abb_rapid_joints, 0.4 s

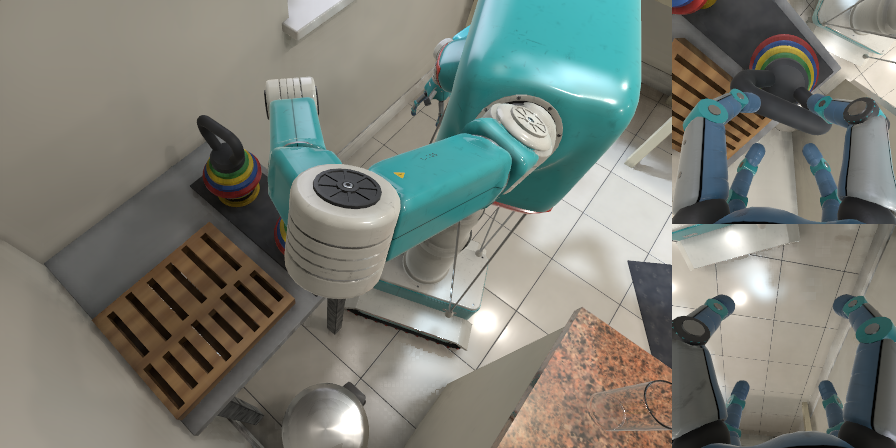R joints -15 53 -42 119 25 -70 106, 152 -333 667, 0 0 -100, 53 -85 0, 109, tips 0 -61 123, 61 0 123, 0 62 124, -61 0 123. L joints 108 83 -111 132 -80 66 -50, 340 300 1020, 0 0 -100, -39 -92 0, 58, tips 0 36 123, 36 0 123, 0 -36 123, -35 0 123. Torso joints 486. Base. Camera 147 685 1670, 14 -45 -88, -94 -33 2
T_ROB_R: MoveAbsJ [-15.3,52.8,-42.3,119.4,24.8,-69.8,105.7], vmax, fine, tool0;
T_ROB_R: g_MoveTo 109.3;
T_ROB_R: Set_thumb [0.0,-61.1,123.3];
T_ROB_R: Set_index [61.1,0.0,123.3];
T_ROB_R: Set_middle [0.0,61.6,123.6];
T_ROB_R: Set_ring [-61.3,0.0,123.2];
T_ROB_L: MoveAbsJ [108.4,82.8,-110.6,131.9,-79.8,66.4,-50.0], vmax, fine, tool0;
T_ROB_L: g_MoveTo 58.2;
T_ROB_L: Set_thumb [0.0,35.8,123.0];
T_ROB_L: Set_index [36.0,0.0,123.4];
T_ROB_L: Set_middle [0.0,-35.8,123.2];
T_ROB_L: Set_ring [-35.5,0.0,123.2];
Set_torso [485.9];
Set_base [0.0,0.0,0.0];

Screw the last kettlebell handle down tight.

T_ROB_R: MoveAbsJ [-15.3,52.7,-42.4,119.1,24.7,-69.6,105.6], vmax, fine, tool0;
T_ROB_R: g_MoveTo 109.1;
T_ROB_R: Set_thumb [0.0,-61.0,123.4];
T_ROB_R: Set_index [61.0,0.0,123.3];
T_ROB_R: Set_middle [0.0,61.4,123.6];
T_ROB_R: Set_ring [-61.5,0.0,122.8];
T_ROB_L: MoveAbsJ [108.8,82.6,-111.4,131.8,-79.7,65.9,-1.4], vmax, fine, tool0;
T_ROB_L: g_MoveTo 58.0;
T_ROB_L: Set_thumb [0.0,35.8,122.9];
T_ROB_L: Set_index [35.9,0.0,123.5];
T_ROB_L: Set_middle [0.0,-36.6,122.8];
T_ROB_L: Set_ring [-35.3,0.0,122.8];
Set_torso [487.6];
